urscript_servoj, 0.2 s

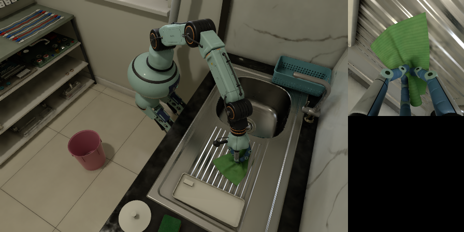R joints 36 44 66 6 42 -138, 551 -417 852, 25 -21 -95, -13 96 -25, 6, tips 0 0 146, -1 16 144, -16 6 142. Torso joints 182. Base. Camera 543 -958 1714, -31 56 -77, 88 47 -1
servoj([0.6230, 0.7678, 1.1564, 0.1100, 0.7409, -2.4023])
rq_move(244)
set_thumb([0.000, 0.000, 0.146])
set_index([-0.001, 0.016, 0.144])
set_middle([-0.016, 0.006, 0.142])
set_torso([0.182])
set_base([0.000, 0.000, 0.0000])

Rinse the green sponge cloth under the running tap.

servoj([0.5798, 0.7173, 1.2647, 0.0850, 0.6892, -2.3502])
rq_move(230)
set_thumb([0.000, 0.023, 0.130])
set_index([-0.019, -0.011, 0.124])
set_middle([0.000, 0.000, 0.132])
set_base([0.000, 0.000, 0.0002])
